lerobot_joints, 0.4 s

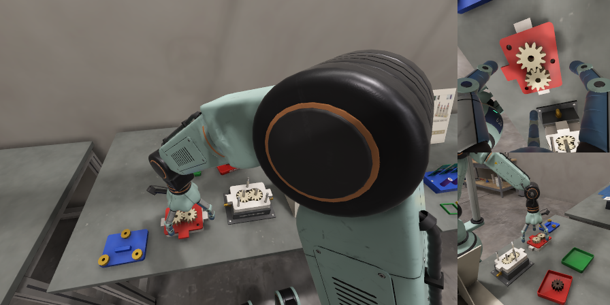R joints -32 17 109 -8 46 90, 364 235 64, -1 0 -100, 61 -79 0, 129, tips 0 -72 147, 62 36 147, -63 36 147. Torso joints 187. Base. Camera 56 188 619, 69 -19 -70, -27 -96 0
{"j1.pos": -31.9, "j2.pos": 16.6, "j3.pos": 109.2, "j4.pos": -7.7, "j5.pos": 45.9, "j6.pos": 89.6, "grip.pos": 90, "thumb_x.pos": 0.0, "thumb_y.pos": -72.2, "thumb_z.pos": 146.9, "index_x.pos": 62.5, "index_y.pos": 35.8, "index_z.pos": 146.8, "middle_x.pos": -62.8, "middle_y.pos": 36.4, "middle_z.pos": 146.8, "t1.pos": 187.1, "forward.pos": 0.0, "left.pos": 0.0, "turn_left.pos": 0.0}

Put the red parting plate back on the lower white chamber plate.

{"j1.pos": -31.6, "j2.pos": 19.9, "j3.pos": 110.6, "j4.pos": -8.4, "j5.pos": 41.2, "j6.pos": 90.1, "grip.pos": 90, "thumb_x.pos": 0.0, "thumb_y.pos": -72.1, "thumb_z.pos": 146.9, "index_x.pos": 62.2, "index_y.pos": 36.5, "index_z.pos": 146.8, "middle_x.pos": -63.0, "middle_y.pos": 36.5, "middle_z.pos": 146.8, "t1.pos": 187.1, "forward.pos": 0.0, "left.pos": 0.0, "turn_left.pos": 0.0}
